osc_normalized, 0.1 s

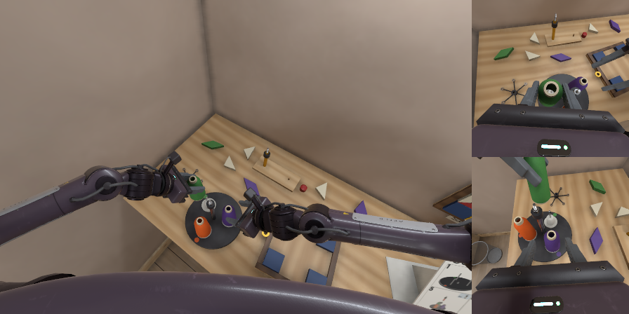R 379 26 155, 35 58 -73, 86 -52 0, 59. L 447 163 201, 44 -49 -75, -75 -67 0, 45. Base. Camera 126 8 831, 57 5 -82, 8 -100 0

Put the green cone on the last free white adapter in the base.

[0.000, 0.000, 0.000, 0.000, 0.000, 0.000, -0.07, 0.016, -0.045, -0.052, 0.000, 0.001, -0.093, 0.35, 0.000, 0.000, 0.000]
